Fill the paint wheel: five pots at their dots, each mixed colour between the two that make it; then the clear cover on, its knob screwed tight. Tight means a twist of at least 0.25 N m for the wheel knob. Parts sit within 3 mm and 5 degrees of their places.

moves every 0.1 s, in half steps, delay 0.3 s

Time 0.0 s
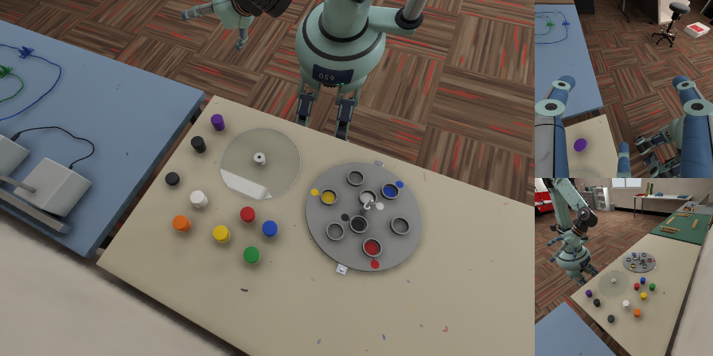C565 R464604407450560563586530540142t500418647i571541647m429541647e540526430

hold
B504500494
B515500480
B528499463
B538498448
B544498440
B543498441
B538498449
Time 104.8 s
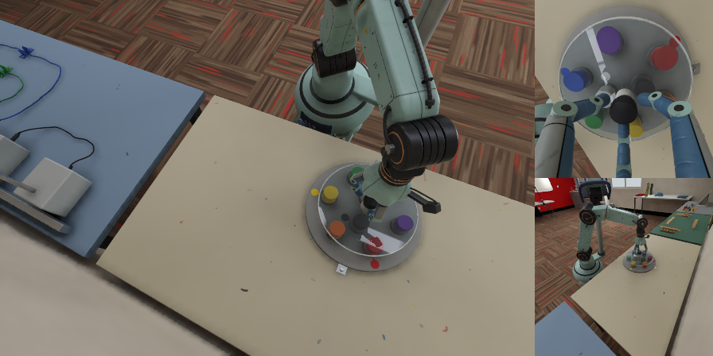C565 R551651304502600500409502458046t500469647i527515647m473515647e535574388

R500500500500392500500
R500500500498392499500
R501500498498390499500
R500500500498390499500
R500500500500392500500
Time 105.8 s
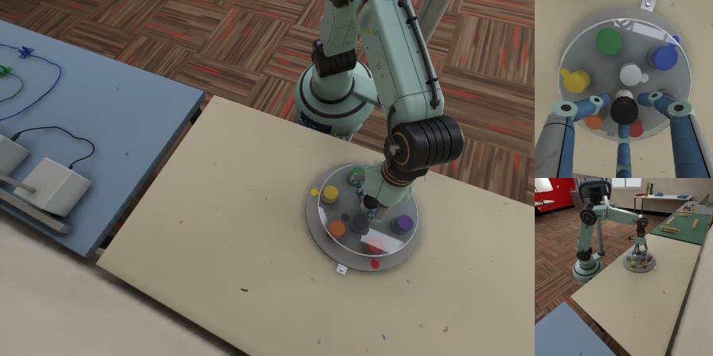C565 R551651304500600500582501442046t500469647i527515647m473515647e536574387

R502500501500390500500
R500500500500390500500
R500500500500390500500
R500500500500390500500t500505500i495498500m505497500
R500500500500392500500
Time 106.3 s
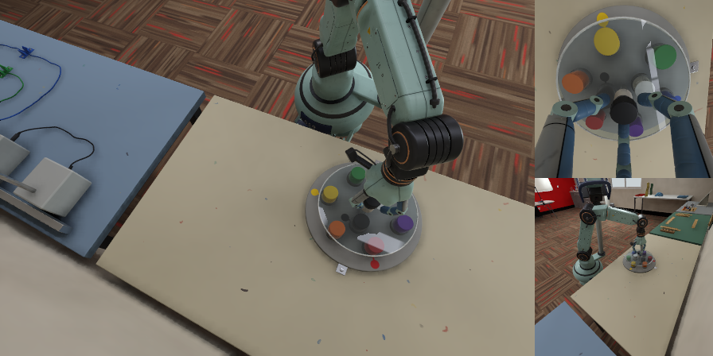C565 R551651304500600500591500540046t500469647i527515647m473515647e536574388

R500500500500398500500t500505500i495498500m505497500
R500500500500436500500t500505500i495497500m505497500
Rt500505500i499499500m505497500
Rt500501499i499499499m501500499
R500500500500500500500t500506497i492495496m508496496
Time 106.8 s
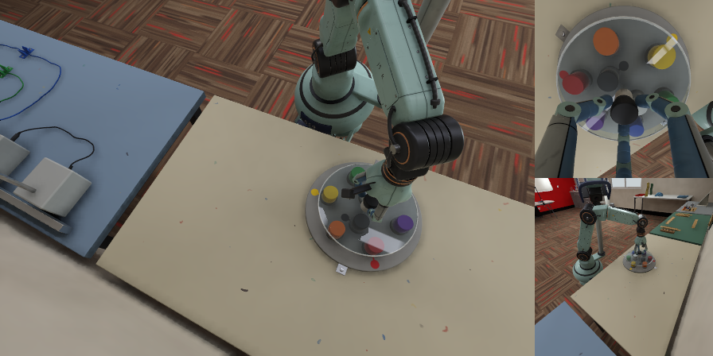C565 R551651303500600500514500599037t500474647i523514647m477513647e536574387

Rt500511495i485491493m514492493
R500500500500508500500m514492493
R500500500500550500500
R500500500500594500500
R500498500500612500500t500511495i485493493m514491493
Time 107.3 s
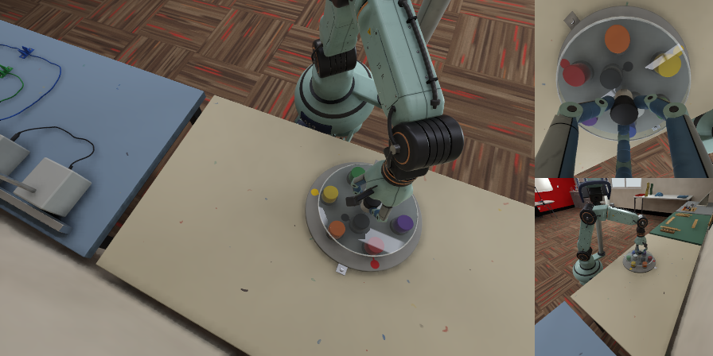C565 R551651303500600500505500600031t500477646i521512646m480511646e536574387

R500498500500614500500t500513495i483492492m516490492
R500500500500616500500t500514494i481491491m518489491
R500500500500618500500t500515494i480491490m518489490
R500498500500618500500
R500498500500618500500
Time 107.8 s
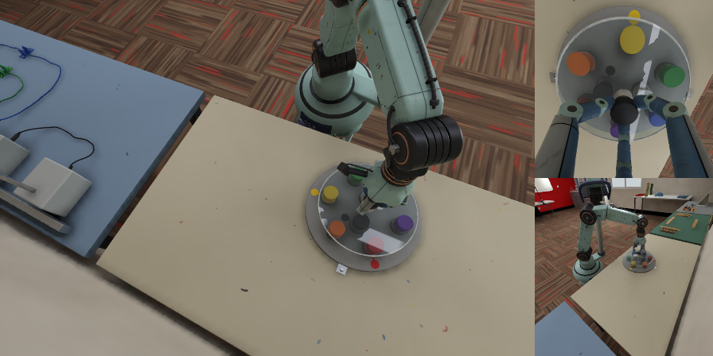C565 R551651303500600500582500558031t500477646i521511646m480512646e536574388

R501500498502618501500
R501500498502618501500
R501498498500618500500
R500498500499616502500
R500500500499616502500
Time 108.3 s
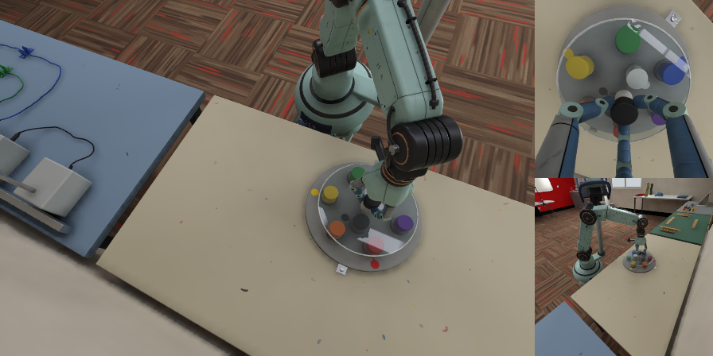C565 R551651304500600500588500452030t500477646i521511646m480512646e536574387

R501500498500618500500
R501498498500616500500i480492491m518488491
R500498500500616500500
R498500499500618500500
R498500499499616502500
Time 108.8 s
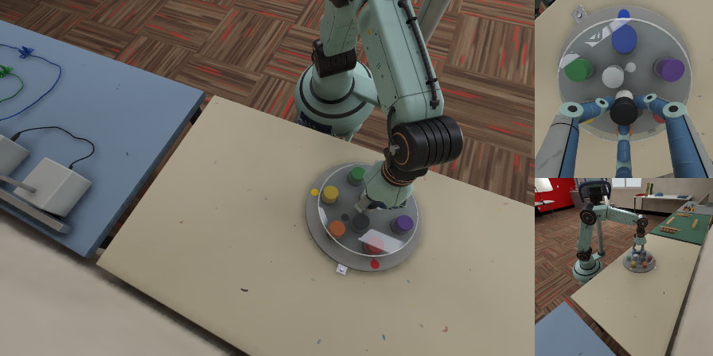C565 R551651304500600501496501400030t500477646i521511646m480511646e536574387

R498500499499616502500
R500500500500616500500
R500500500500618500500
R500500500500620500500
R500500500500616500500
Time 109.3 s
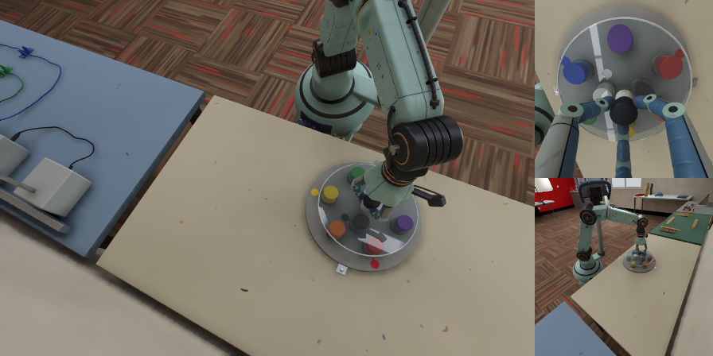C565 R551651303500600500409500459030t500477646i520512646m479511646e536574387

R500500500500616500500
R500500500500614503500
R500500500502608501500t500511496i486494494m515491493
R500500500500574500500t500504498i495498498m505497498
R500500500500530500500t500499500i501500500m499500500
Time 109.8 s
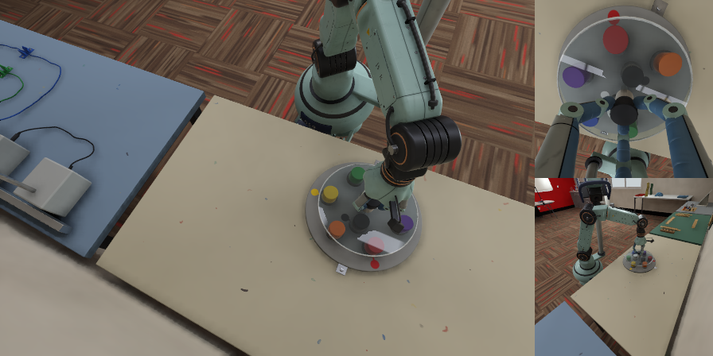C565 R551651303500600500423501564030t500477646i520512646m479511646e536574387

R500500500500508500500t500497500i502501500m497501500
R500500500t500495500i504503500m496502500
Rt500493500i505504500m494503500
Rt500495500i504503500m496503500
Ri502501500
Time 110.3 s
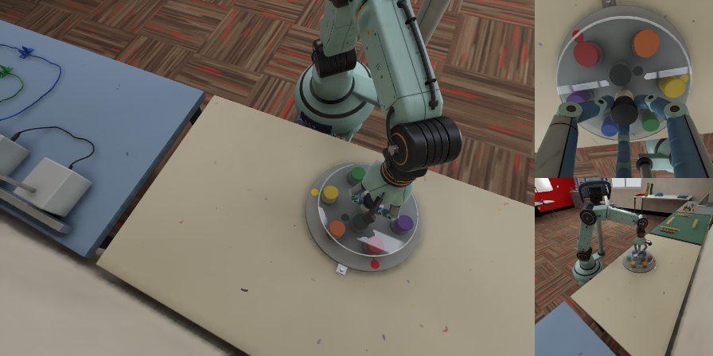C565 R551651303500600500459500591035t500475646i522513646m477513647e536574387

R500500500500480500500m500501500
R500500500500436500500
R500500500500402500500
R500500500500392500500
R500500500500390500500
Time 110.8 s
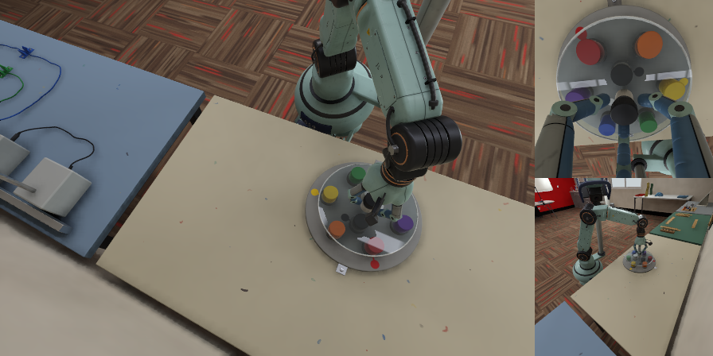C565 R551651303500600500447500585046t500469646i526516646m473516647e536574387

R500500500498390499500
R500500500498390499500
R499500502500392500500
R500500500500392500500
R500500500501392498500
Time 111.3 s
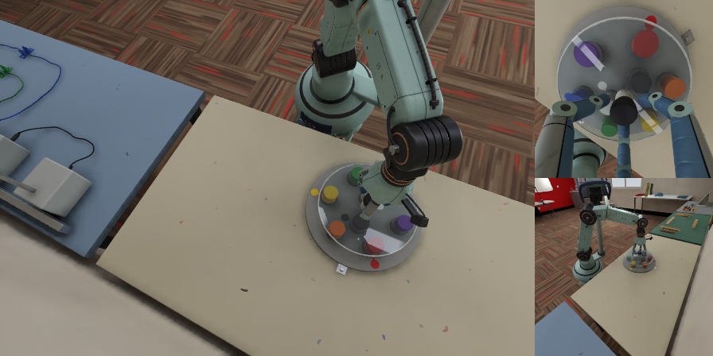C565 R551651303500600500400500499046t500469646i527516646m473516647e536574387

R500500500501390498500
R500500500500390500500
R500500500500392500500
R500500500500390500500
R500500500500390500500
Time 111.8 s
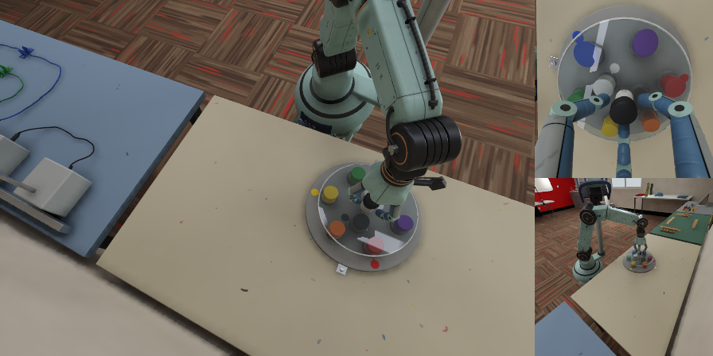C565 R551651303500600500450500413046t500469646i527516646m473516647e536574387

R500500500500390500500
R500500500500390500500
R500500500500392500500
R500500500500390500500
R500500500500390500500
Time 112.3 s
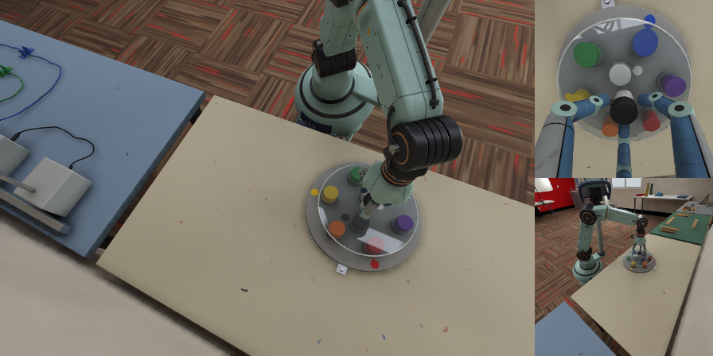C565 R551651304500600500549500413046t500469646i527516646m473516647e536574387

R500500500500392500500
R500500500500390500500
R500500500500392500500
R500500500500390500500
R500500500500390500500
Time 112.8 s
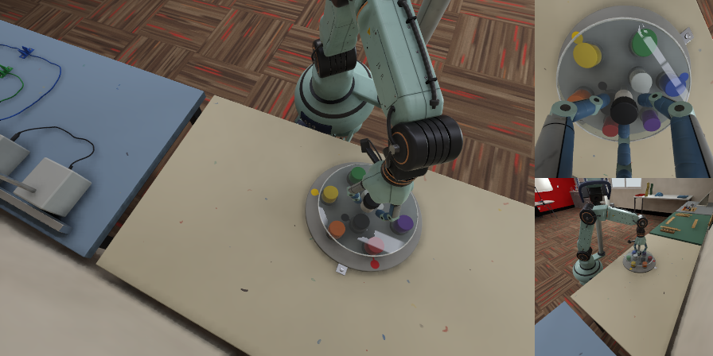C565 R551651303500600500600500498046t500469646i527516646m473516647e536574388

R500500500500392500500
R500500500500390500500t500504500i496498500m505497500
R500500500500392500500
R500500500500412500500t500504500i496497500m505497500
R500500500500456500500t500504500i496497500m505497500
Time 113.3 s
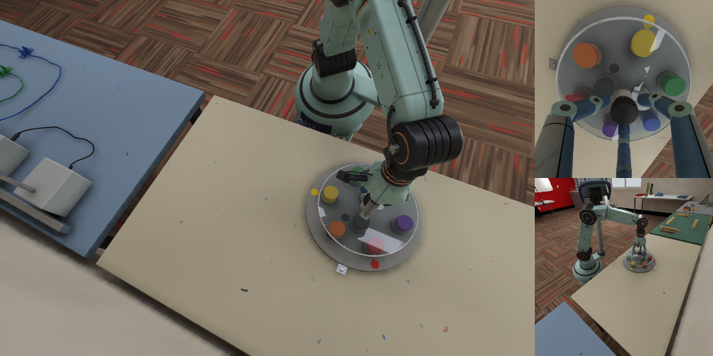C565 R551651303500600500552500585046t500469646i526516646m473516647e536574388

Rt500504500i496497500m505497500
Rt500504500i496498500m501500499
R500500500500500500500t500501499i498499499m504498498
Rt500507497i490495495m512494494
Rt500510496i486492493m517491493
R500500500500522500500
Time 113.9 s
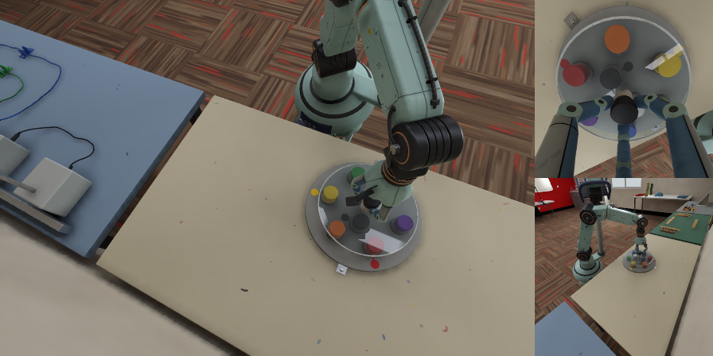C565 R551651303500600500504500600034t500476647i521512647m478512647e536574388

R500500500500568500500
R500500500500604500500m514492494
R498500499500616500500t500511496i484493493m516491493
R498500499500620500500t500513495i482492492m517490492
R500500500500618500500t500514494i480490490m519489490
R500500500500616500500
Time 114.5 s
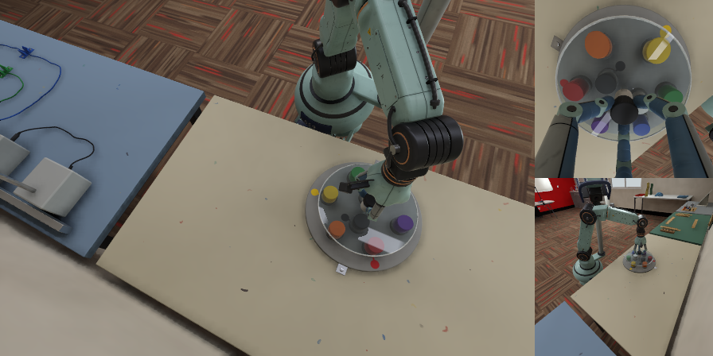C565 R551652303500600500547500589031t500476646i521511646m480511647e536574388

R500500500502618501500
R500500500502618501500
R500500500500618500500
R500500500500616500500
R502500501500618500500
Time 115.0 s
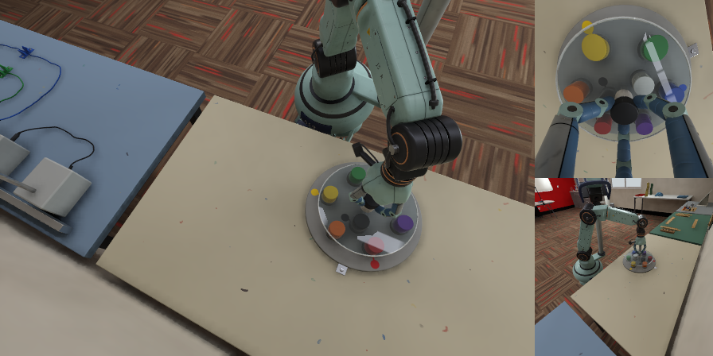C565 R551652303500600500600500497030t500477646i521511646m480511647e536574387

R502500501500618500500
R500500500500620500500
R501500498500618500500
R501500498500618500500
R501500498500616500500
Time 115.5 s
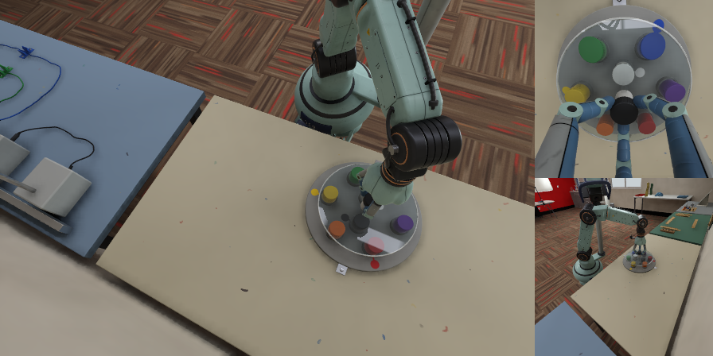C565 R551652304500600500542500409030t500477646i521511646m480511646e536574388

R501500498502618501500i480492490
R501500498500616500500
R501500498499618502500
R500500500499618502500
R501500498500616500500
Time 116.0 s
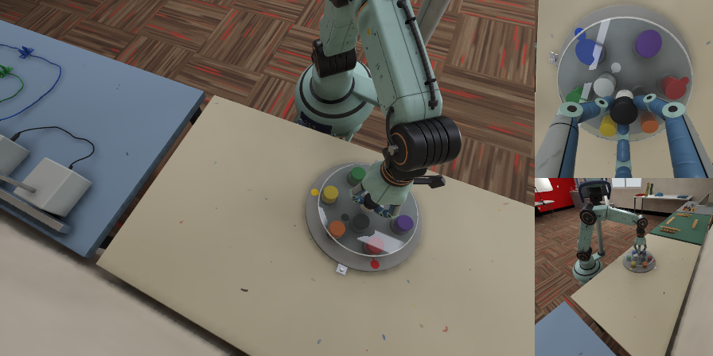C565 R551652304500600501436500423030t500477646i520511646m480511646e536574387

R498500499500616500500
R498500499500616500500i481490491m520491490
R500500500500616500500
R500500500500616500500
R498500499500598503500t500508497i489495495m511495495
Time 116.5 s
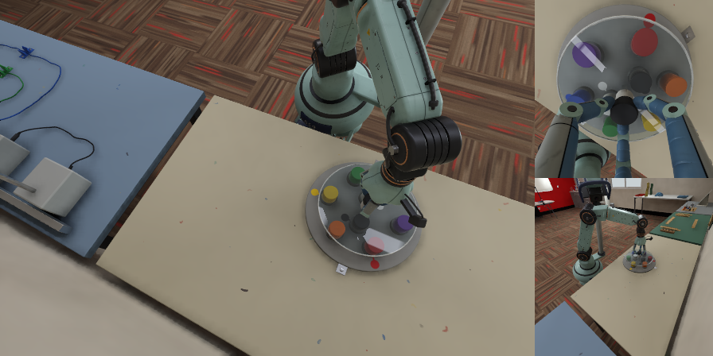C565 R551652304500600500403500523030t500477646i520512646m479510647e536574387

R498500499502556501500t500501500i498500500m501499500
R498500499500520500500t500498500i501501500m498501500
Rt500496500i503502500m497501500
Rt500494500i505503500m495503500
Rt500494500i505503500m495504499
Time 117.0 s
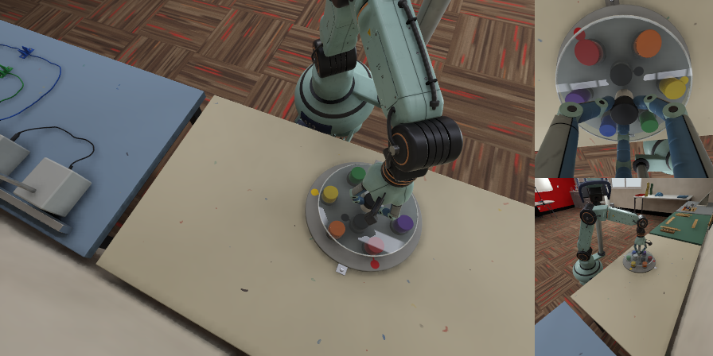C565 R551652303500600500457500590032t500477646i521512646m479511647e536574387

Rt500497500
R502500501500478500500m499501500
R502500501500434500500
R500500500500402500500
R500500500500394500500
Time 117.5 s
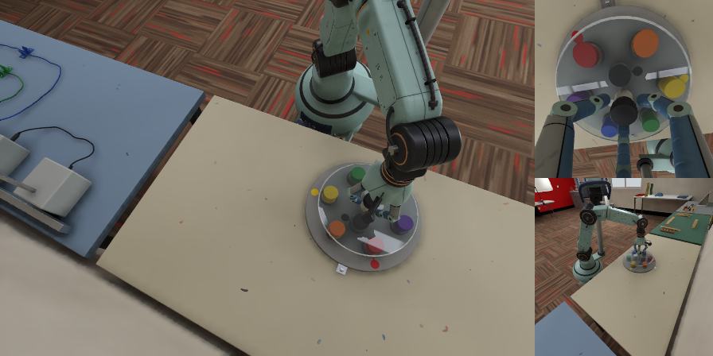C565 R551652303500600500459500591045t500469646i526515646m473515646e536574387

R500500500500392500500
R500500500501392498500
R500500500501388498500
R500500500498390499500
R500500500498392499500
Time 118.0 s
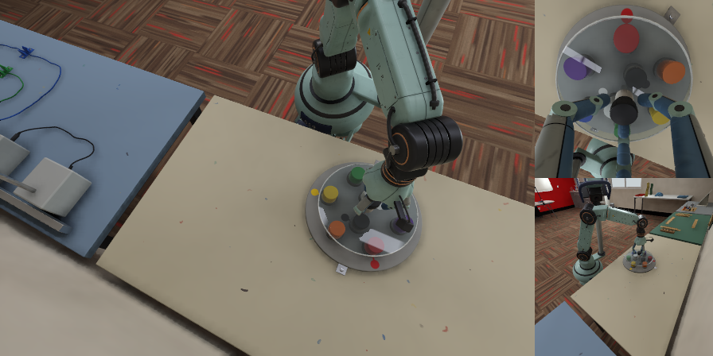C565 R551652304500600500405500531046t500469646i527516646m473515647e536574387

R500500500500392500500
R498500499500390500500
R500500500500390500500
R500500500500392500500
R500500500500390500500
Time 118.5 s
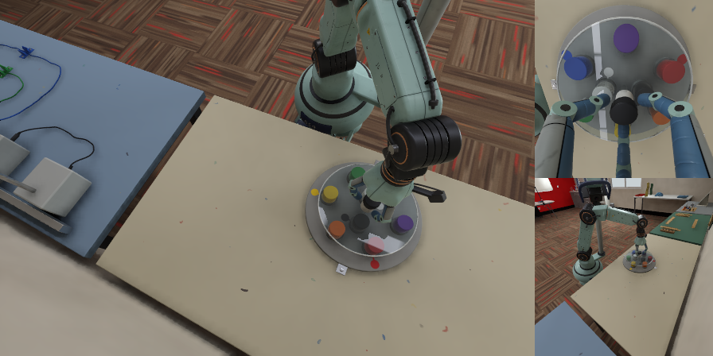C565 R551652304500600500425500433046t500469646i527516646m473515647e536574388

R500500500500392500500
R500500500500390500500
R500500500502390501500
R500500500502392501500
R500500500501392498500
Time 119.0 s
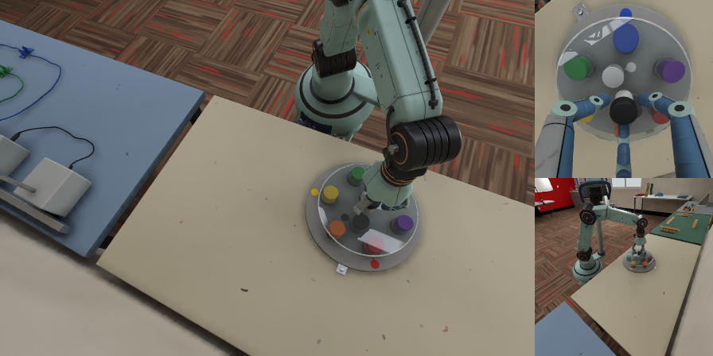C565 R551652304500600499520499402046t500469646i527516646m473515647e536574388

R500500500501390498500
R500500500500392500500
R500500500498390499500
R500500500498392499500
R500500500500392500500
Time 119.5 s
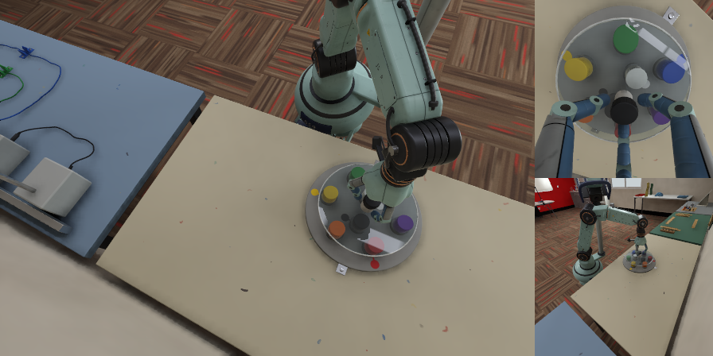C565 R551652304500600500595500468046t500469646i527516646m473515647e536574387

R500500500500390500500
R500500500500390500500
R500500500500392500500t500504500i496498500m505498500
R500500500500390500500
R500500500500410500500t500504500i496497500m505497500
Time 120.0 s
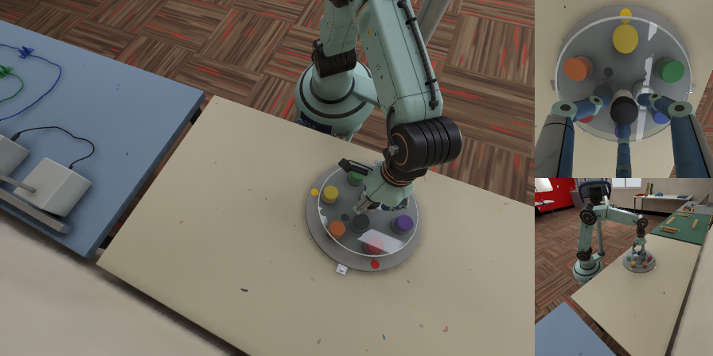C565 R551652303500600500575500566046t500469646i527516646m473515647e536574387

R500500500500454500500t500504500i496497500m505497500
Rt500504500i496497500m505497500
R500500500t500504500i501500500m501500499
Rt500501500i497498499m504498498
R500500500500520500500t500506498i489494496m512494495
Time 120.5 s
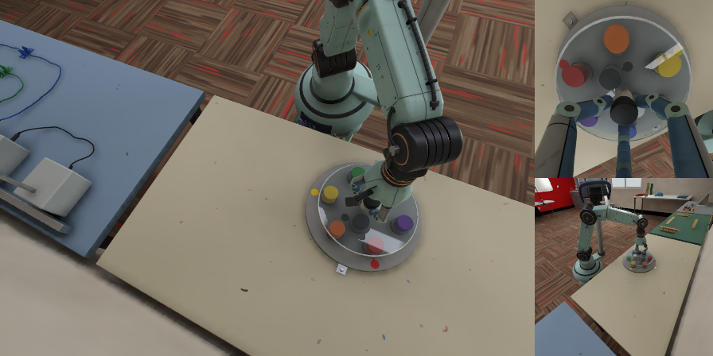C565 R551652303500600500503500600036t500474646i523513647m478513647e536574387

R500500500500564500500t500512495i482490492m518489492
R500500500500598500500t500514493i480489489m520487489
R500500500500608500500i480490490m519487490
R498500499500608500500
R498500499499610502500
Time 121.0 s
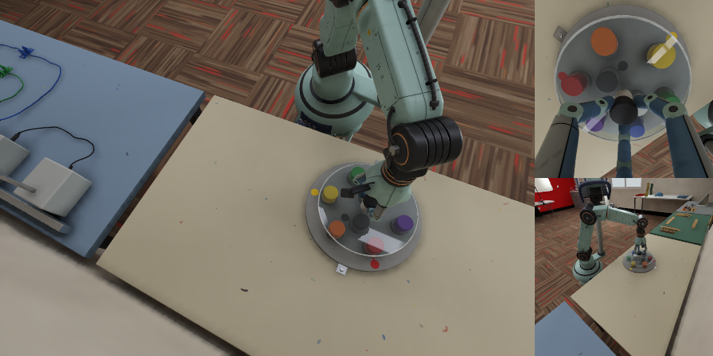C565 R551652304500600500534500594031t500477646i521512646m480512647e536574387

R500500500499608502500m518487490
R500498500500608500500
R498498499500608500500
R498500499502610501500
R500500500502612501500
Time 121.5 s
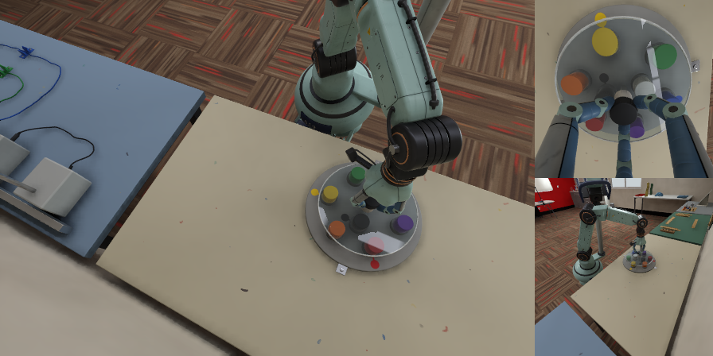C565 R551652304500600499598500519030t500477646i520512646m480512646e536574388

R500500500500610500500
R500500500500610500500
R500500500500608500500
R500500500500608500500
R500498500500608500500
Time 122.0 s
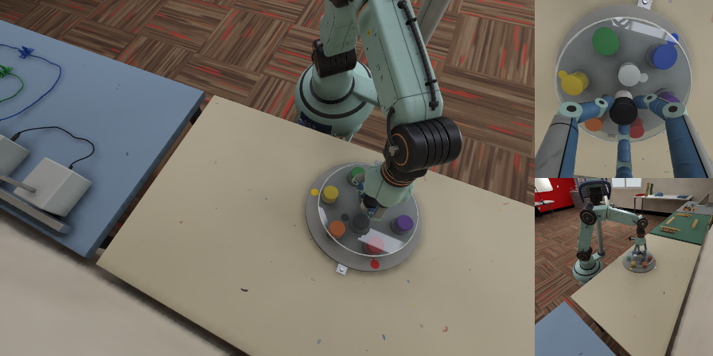C565 R551652303500600500566500425030t500477646i520511646m480512646e536574387

R500500500502610501500
R500500500502610501500
R500500500500608500500
R500500500500610500500
R500500500500608500500
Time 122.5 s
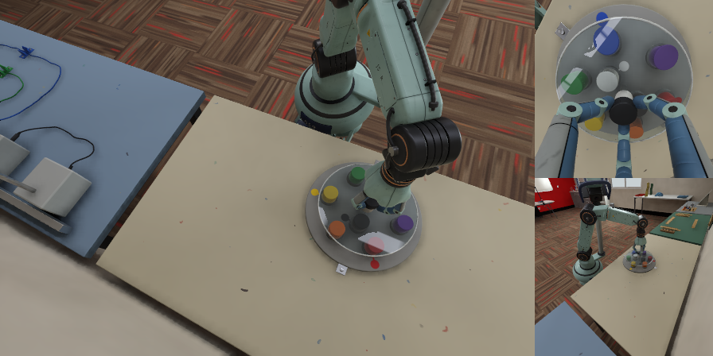C565 R551652303500600500469500405030t500476646i520511646m480511646e536574387

R502500501500608500500t500515494i482491491m517487490
R502500501500610500500
R500500500500610500500
R500500500500610500500
R501500498502610501500
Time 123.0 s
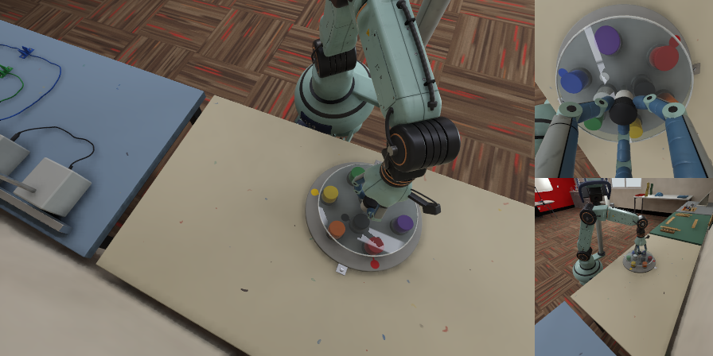C565 R551652303500600500403500478030t500477646i520512646m480511646e536574387

R501500498502608501500
R501500498499610502500
R500500500499590502500t500508497i490494496m510492495
R500500500500548500500t500501500i499499500m501499500
R501500498500518500500t500498500i502501500m498501500
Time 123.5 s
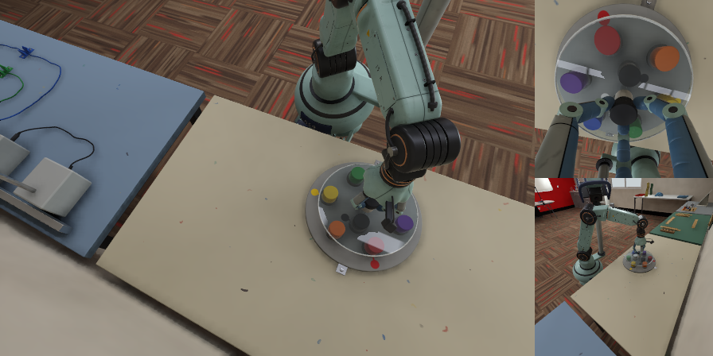C565 R551652304500600500432500573030t500477646i519512646m480511646e536574387

Rt500496500i503502500m497502500
Rt500494500i505503500m494503500
R500500500i505503500
Ri504501500
R500500500500478500500i502500500m499500500
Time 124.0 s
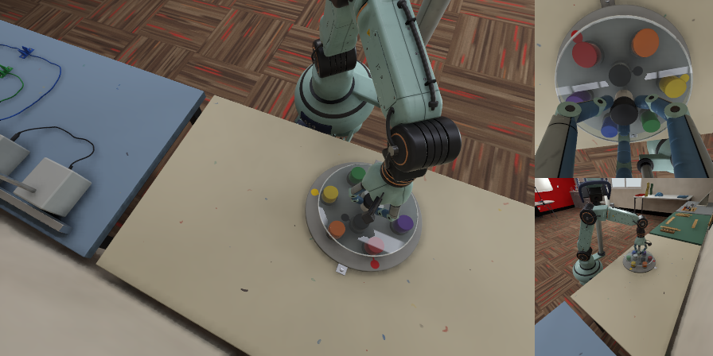C565 R551652303500600500459500591037t500474646i522514646m477514647e536574387

R500500500500432500500t500499500
R500500500500396500500
R500500500500386500500
R500500500501384498500
R500500500501384498500
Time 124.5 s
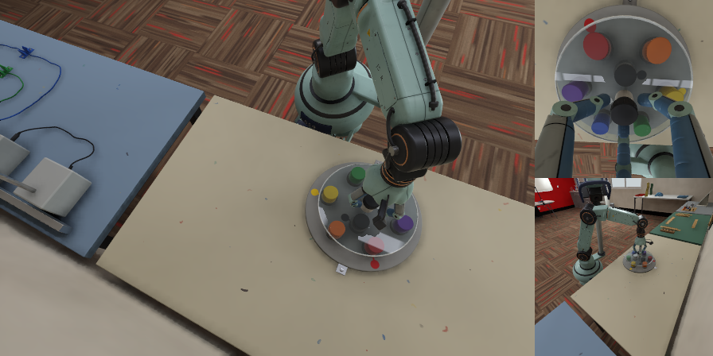C565 R551652303500600500431500572046t500469646i527515647m473515647e536574387

R500500500500384500500
R500500500498384499500
R500500500501382498500
R500500500500384500500
R500500500500386500500
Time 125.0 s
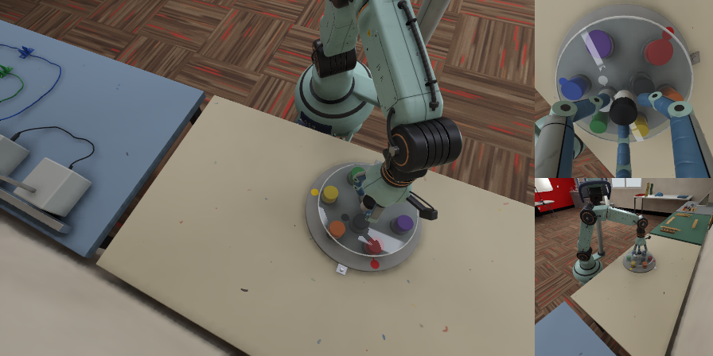C565 R551652303500600500404500470046t500469646i527515647m473515647e536574387

R499500502500382500500
R500500500501384498500
R500500500501384498500
R500500500500382500500
R500500500500386500500
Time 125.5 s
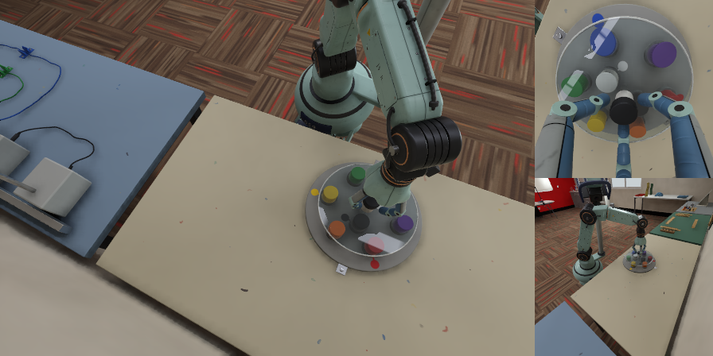C565 R551652304500600500483500401046t500469646i527515647m473515647e536574387

R500500500500384500500t500504500i496498500m505497499
R500500500500382500500
R500500500500404500500t500504500i496498500m505498500
R500500500500454500500t500504500i496497500m504498500
R500500500500488500500t500504500i496498500m504498500
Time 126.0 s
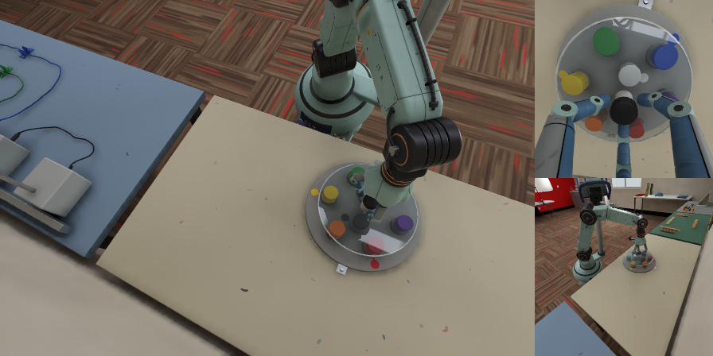C565 R551652303500600500581500442042t500471646i525515647m475514647e536574387

Rt500504500i499500500m504498500
Rt500502499i495497498m504498498
R500500500500518500500t500511495i484490492m515491492
R500500500500554500500t500517492i477486487m523487487
R500500500500580500500m521487488
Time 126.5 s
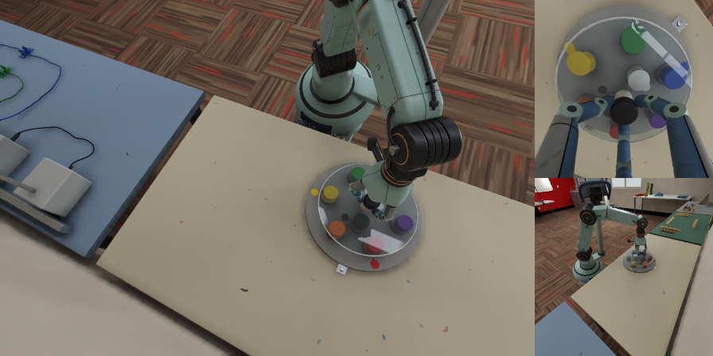C565 R551652304500600500596500470034t500476647i522513647m479512647e536574387

R500500500500588500500t500517492i477487487m521486487
R500498500500592500500m521486488
R500498500500592500500t500519490i474486485m523485485
R500500500500592500500t500522489i472485483m526483483
R500500500500592500500t500523489i471484482m527482482
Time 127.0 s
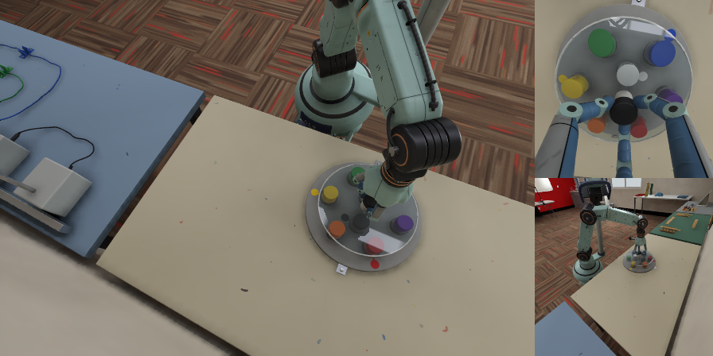C565 R551652303500600500562500421030t500477646i521511646m481512646e536574387

R500498500500590500500
R500498500500588500500
R500498500500580500500
R500498500500564500500
R500498500500546500500t500521490i474485484m525483484
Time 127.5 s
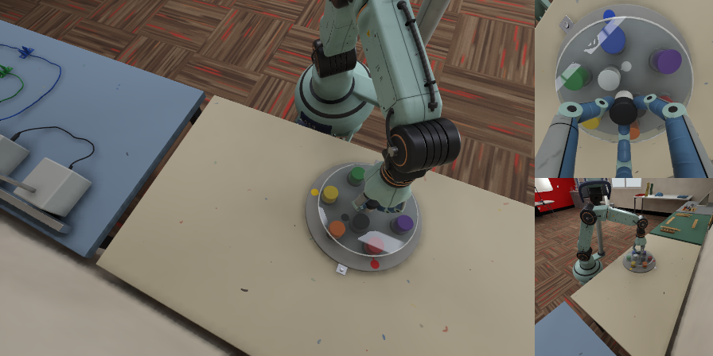C565 R551652303500600500481500402029t500477646i520512646m481511646e536574387

R500498500500540500500t500516493i480488489m519487489
R500498500500542500500
R502498501499542502500
R502500501499540502500
R500500500500540500500t500518492i478488488m521485488
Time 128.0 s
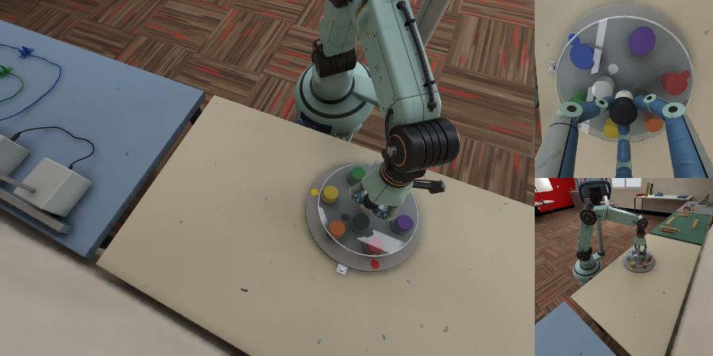C565 R551652303500600500433501426030t500477646i520512646m481511646e536574387

R500498500500542500500t500520490i476486485m523484485
R501498498500540500500t500516493i480488489m519486489
R501498498500540500500
R500498500500542500500t500518492i479488488m521485487
R502500501500540500500t500520490i476486486m523484485
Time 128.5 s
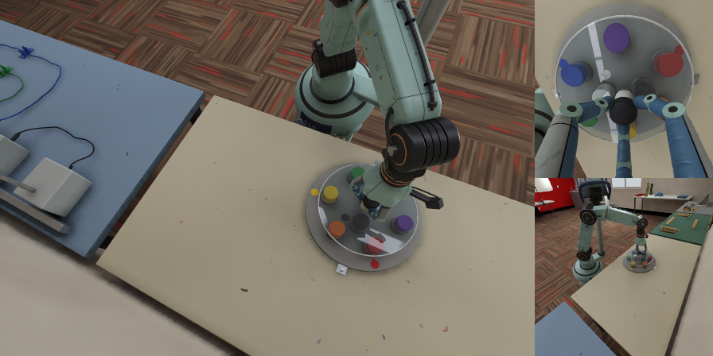C565 R551652304500600500410500457030t500477646i520512646m481511646e536574387

R501498498500540500500t500522489i473485484m526482483
R501498498500540500500t500523488i472484482m527481481
R501498498500542500500
R501498498500542500500m526480481
R501498498500542500500
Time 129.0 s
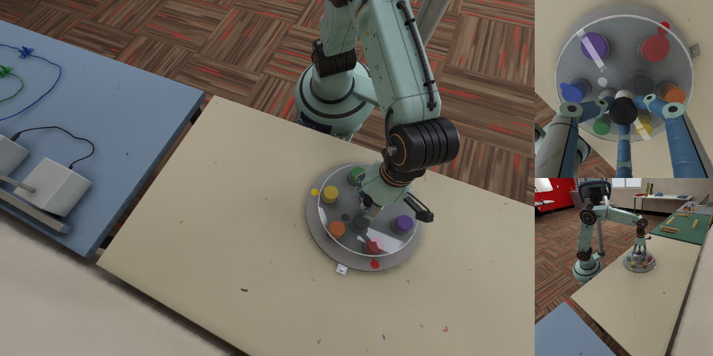C565 R551652304500600500400500494030t500477646i520511646m481512646e536574387

R501498498500542500500
R501498498499542502500i470486482m524478481
R501498498499538502500
R500498497500526500500
R501498496500518500500i468488481m522476482
